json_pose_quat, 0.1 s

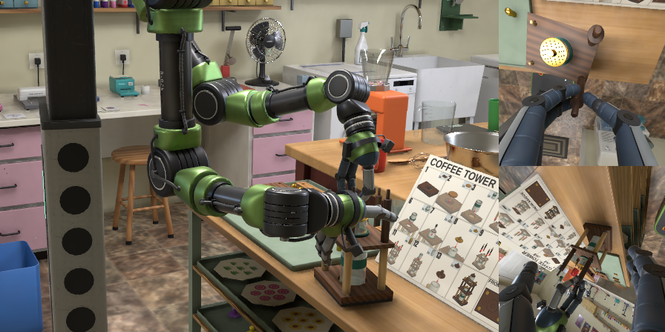R 379 -442 226, 57 54 -62, -81 22 -55, 126, tips 0 -75 146, 12 74 147, -12 74 147. L 444 -289 242, -3 6 -100, 17 -98 -7, 5, tips 0 9 144, 12 -11 145, -12 -16 145. Base. Camera -198 -1606 725, 28 92 -27, 96 -29 2
{"right": {"position": [0.379, -0.442, 0.226], "rotation": [0.434, -0.625, 0.649, -0.005], "gripper": 0.126, "thumb": [0.000, -0.075, 0.146], "index": [0.012, 0.074, 0.147], "middle": [-0.012, 0.074, 0.147]}, "left": {"position": [0.444, -0.289, 0.242], "rotation": [0.032, -0.996, -0.087, 0.010], "gripper": 0.005, "thumb": [0.000, 0.009, 0.144], "index": [0.012, -0.011, 0.145], "middle": [-0.012, -0.016, 0.145]}, "base": [0.000, 0.000, 0.000]}

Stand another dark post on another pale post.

{"right": {"rotation": [0.433, -0.625, 0.649, -0.005]}, "left": {"position": [0.444, -0.288, 0.236], "gripper": 0.000, "thumb": [0.000, -0.008, 0.136], "index": [0.012, 0.000, 0.140], "middle": [-0.012, 0.003, 0.137]}}
